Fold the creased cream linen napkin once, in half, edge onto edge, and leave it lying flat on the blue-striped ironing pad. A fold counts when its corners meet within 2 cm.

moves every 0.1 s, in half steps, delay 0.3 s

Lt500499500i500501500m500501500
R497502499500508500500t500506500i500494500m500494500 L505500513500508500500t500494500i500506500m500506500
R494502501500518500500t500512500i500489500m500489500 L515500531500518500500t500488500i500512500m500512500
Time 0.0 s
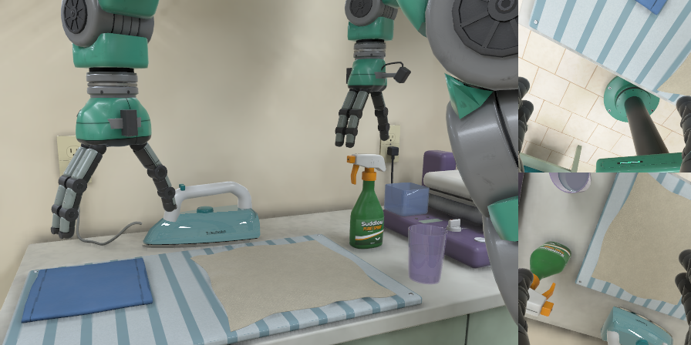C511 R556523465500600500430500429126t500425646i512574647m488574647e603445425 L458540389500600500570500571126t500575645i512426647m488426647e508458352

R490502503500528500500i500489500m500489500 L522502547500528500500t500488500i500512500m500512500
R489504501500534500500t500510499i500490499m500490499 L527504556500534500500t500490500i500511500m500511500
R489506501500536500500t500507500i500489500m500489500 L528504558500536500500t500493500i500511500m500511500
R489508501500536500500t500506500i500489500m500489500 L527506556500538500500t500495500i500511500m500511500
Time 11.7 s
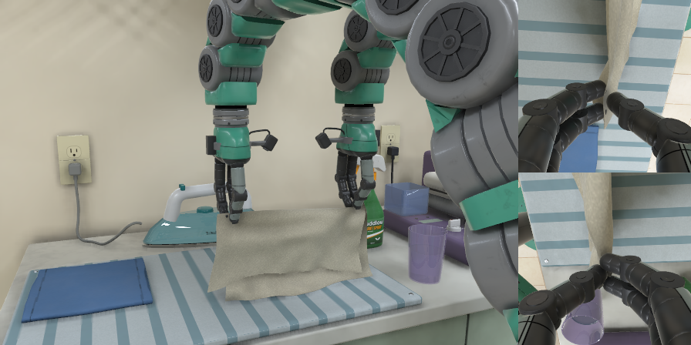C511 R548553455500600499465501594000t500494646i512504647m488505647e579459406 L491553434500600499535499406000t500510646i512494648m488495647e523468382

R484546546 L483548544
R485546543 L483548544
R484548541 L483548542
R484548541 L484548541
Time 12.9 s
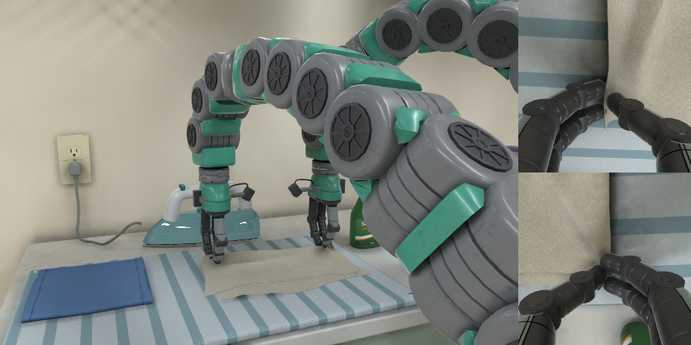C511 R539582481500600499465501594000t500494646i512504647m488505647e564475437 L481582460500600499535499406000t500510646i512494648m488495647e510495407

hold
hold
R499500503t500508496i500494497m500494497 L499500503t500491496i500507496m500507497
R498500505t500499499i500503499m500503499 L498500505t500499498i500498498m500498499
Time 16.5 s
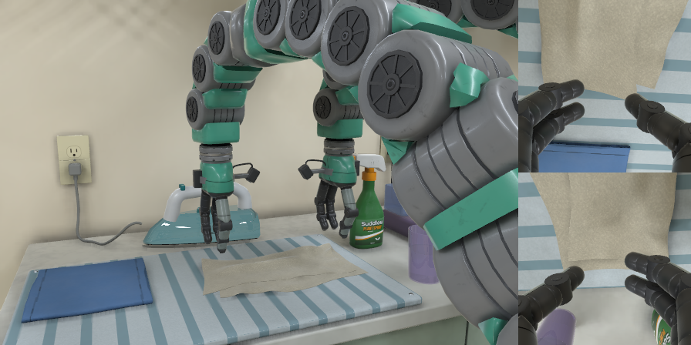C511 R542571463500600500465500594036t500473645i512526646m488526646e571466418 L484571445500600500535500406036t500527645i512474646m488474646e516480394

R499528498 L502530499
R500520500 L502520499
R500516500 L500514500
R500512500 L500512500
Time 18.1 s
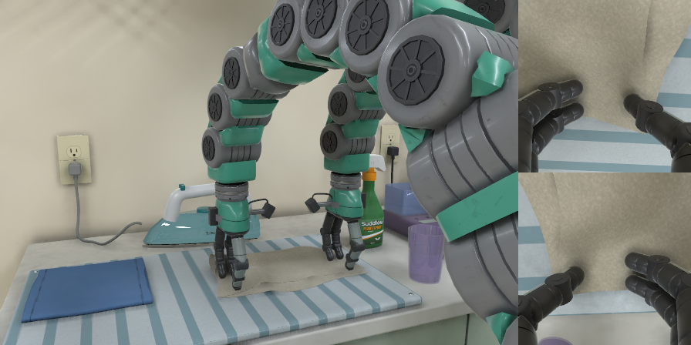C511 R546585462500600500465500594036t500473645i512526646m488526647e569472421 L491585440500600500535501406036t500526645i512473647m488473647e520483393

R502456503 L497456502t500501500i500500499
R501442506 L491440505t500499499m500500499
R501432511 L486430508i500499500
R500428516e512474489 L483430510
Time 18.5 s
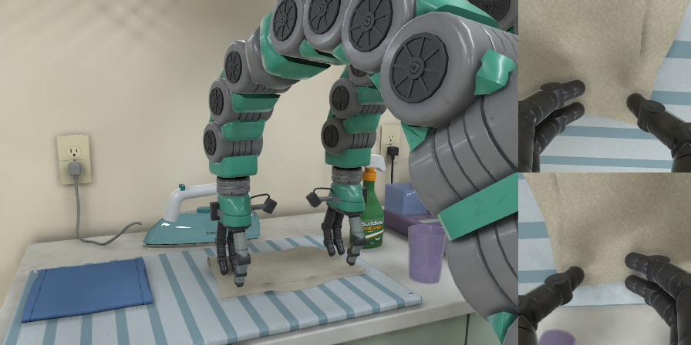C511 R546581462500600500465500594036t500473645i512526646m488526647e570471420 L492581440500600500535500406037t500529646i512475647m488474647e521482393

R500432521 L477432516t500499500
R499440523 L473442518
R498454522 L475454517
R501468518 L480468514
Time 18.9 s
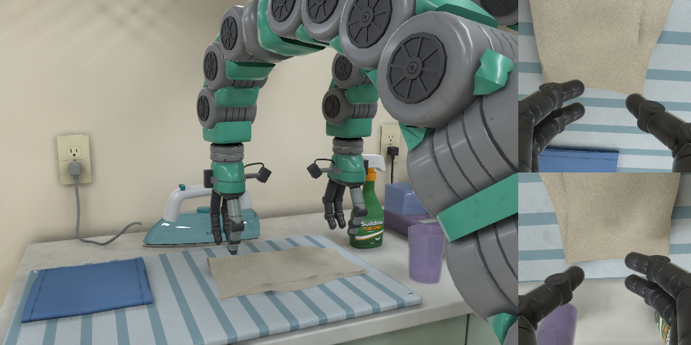C511 R547566464500600500465500594036t500473645i512526646m488526647e574465417 L488566442500600500535500406037t500528645i512474647m488474646e520477391

L489484509
R498494505 L495498503
hold
L500500500
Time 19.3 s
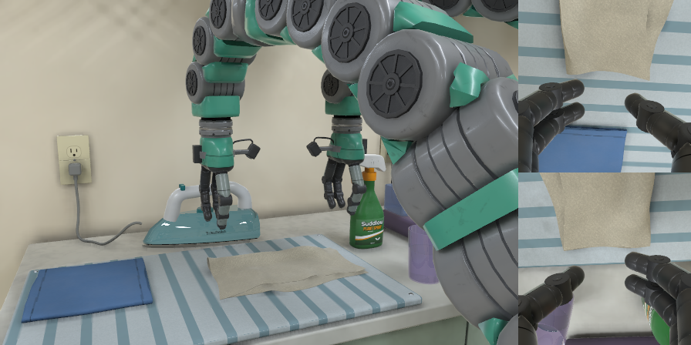C511 R547558469500600500465500594036t500473645i512526646m488526647e575462418 L484557445500600500535500406036t500527646i512474647m488474646e516476392

hold
hold
hold
hold
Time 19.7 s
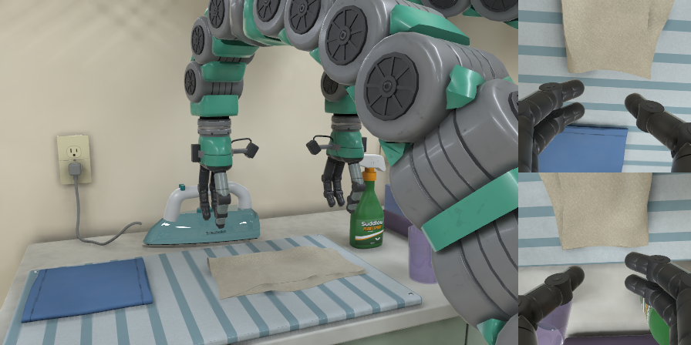C511 R547557469500600500465500594036t500473645i512526646m488526647e575461419 L483557445500600500535500406036t500527646i512474647m488474646e516476393

hold
hold
hold
hold
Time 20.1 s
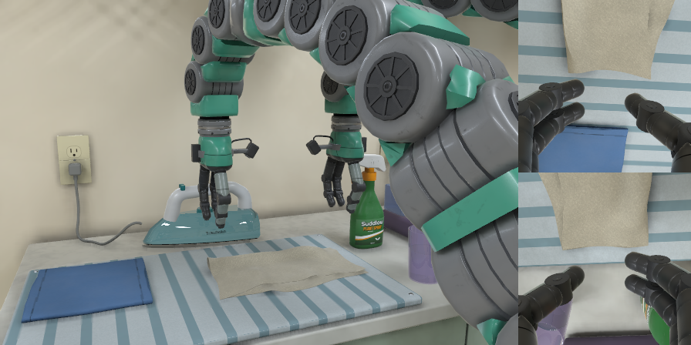C511 R546557469500600500465500594036t500473645i512526646m488526647e575461419 L483557445500600500535500406036t500527646i512474647m488474646e516476393

done
